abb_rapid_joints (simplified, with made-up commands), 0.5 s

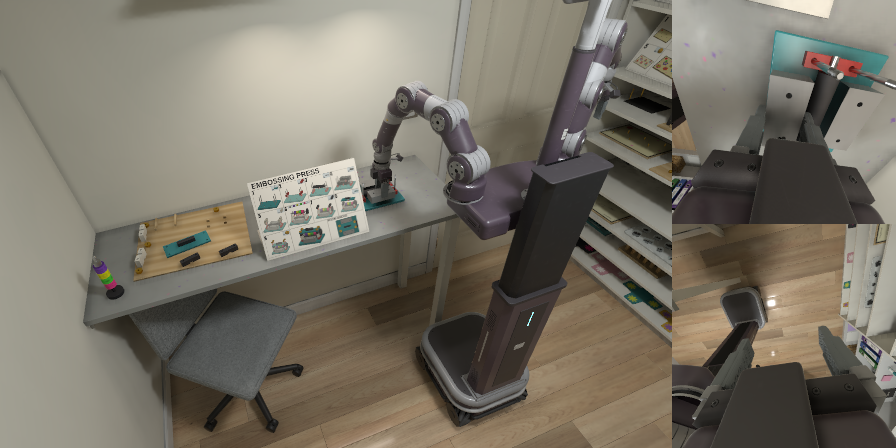R joints 59 11 0 117 0 52 -59, 231 -471 329, 0 0 -100, 0 -100 0, 94. L joints 17 38 33 85 0 23 73, 443 305 68, 0 0 -100, 100 -1 0, 49. Torso joints 903. Base. Camera -842 917 1094, 73 -23 -65, -34 -94 -5
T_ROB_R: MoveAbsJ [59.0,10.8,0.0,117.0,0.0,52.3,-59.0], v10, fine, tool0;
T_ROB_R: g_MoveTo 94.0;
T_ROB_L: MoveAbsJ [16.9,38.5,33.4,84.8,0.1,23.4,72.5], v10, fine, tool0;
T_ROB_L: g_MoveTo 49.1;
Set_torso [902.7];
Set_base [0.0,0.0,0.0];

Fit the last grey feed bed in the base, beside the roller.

T_ROB_L: MoveAbsJ [16.8,39.3,33.6,84.3,0.0,22.8,72.6], v20, fine, tool0;
T_ROB_L: g_MoveTo 39.3;
